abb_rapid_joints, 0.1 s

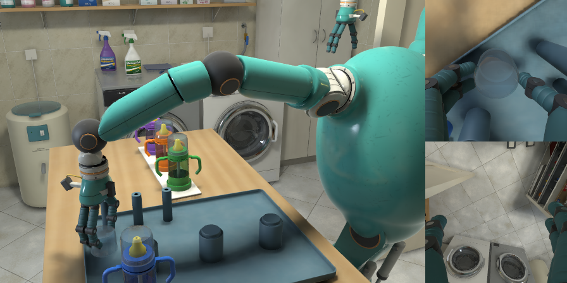R joints 0 136 38 107 138 -92 -51, 336 -284 338, 0 0 -100, 0 100 0, 126, tips 0 -75 146, 12 74 147, -12 74 147. L joints 50 112 -98 55 -32 63 -118, 166 802 49, -1 0 -100, 56 -83 -1, 53, tips 0 37 145, 12 -34 146, -12 -33 146. Torso joints 468. Base. Camera -595 1083 580, 73 -57 -37, -62 -79 0
T_ROB_R: MoveAbsJ [0.2,135.8,38.1,106.9,138.2,-92.3,-51.1], vmax, fine, tool0;
T_ROB_R: g_MoveTo 126.1;
T_ROB_R: Set_thumb [0.0,-74.9,145.6];
T_ROB_R: Set_index [11.5,73.6,146.7];
T_ROB_R: Set_middle [-11.5,73.6,146.7];
T_ROB_L: MoveAbsJ [49.7,112.2,-98.1,55.0,-32.3,62.8,-117.8], vmax, fine, tool0;
T_ROB_L: g_MoveTo 53.3;
T_ROB_L: Set_thumb [0.0,36.8,145.4];
T_ROB_L: Set_index [11.5,-33.6,146.5];
T_ROB_L: Set_middle [-11.5,-33.5,146.3];
Set_torso [467.7];
Set_base [0.0,0.0,0.0];

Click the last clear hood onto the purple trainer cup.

T_ROB_R: MoveAbsJ [0.3,135.7,38.1,107.0,138.2,-92.3,-51.1], vmax, fine, tool0;
T_ROB_L: MoveAbsJ [50.4,114.0,-96.3,55.5,-34.3,64.9,-116.9], vmax, fine, tool0;
T_ROB_L: g_MoveTo 37.5;
T_ROB_L: Set_thumb [0.0,27.6,143.5];
T_ROB_L: Set_index [11.5,-27.3,145.5];
T_ROB_L: Set_middle [-11.5,-27.1,145.4];
